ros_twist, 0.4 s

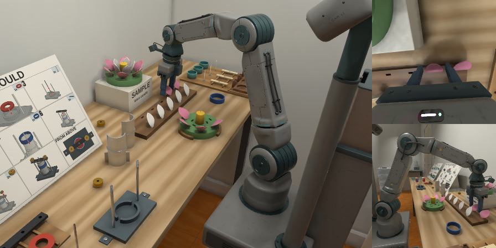R 550 -149 37, 9 1 -100, 8 -100 0, 57. Camera -120 901 649, 41 -75 -52, -86 -51 6

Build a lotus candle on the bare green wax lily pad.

twist: {linear: {x: 0.001, y: 0.000, z: -0.001}, angular: {x: 0.00, y: 0.00, z: 0.00}}
gripper: {position: 0.053}
